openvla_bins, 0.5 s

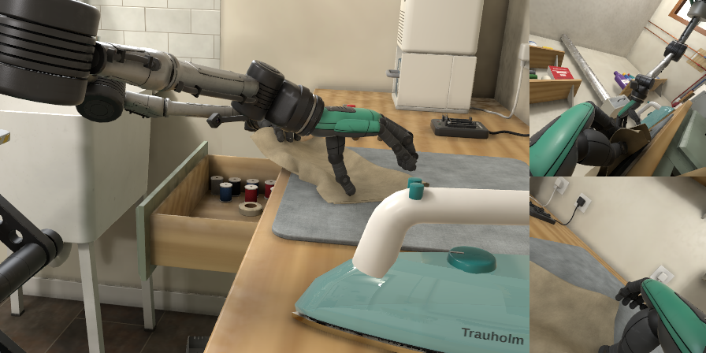R 164 -5 865, 43 83 35, 89 -46 0, 73, tips 15 3 124, 21 91 126, 4 91 125, -12 91 122, -27 92 108. L 34 -71 1076, 28 69 -67, -11 71 69, 0, tips 16 -40 125, 22 -52 126, 5 -50 127, -12 -47 122, -28 -49 109. Camera 471, 3 -95 -31

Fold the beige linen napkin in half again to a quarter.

128 128 128 128 128 128 203 128 128 128 128 128 128 128 128 128 128 128 128 128 128 128 154 103 135 142 138 137 0 128 128 128 128 128 128 128 128 128 128 128 128 128 128 128
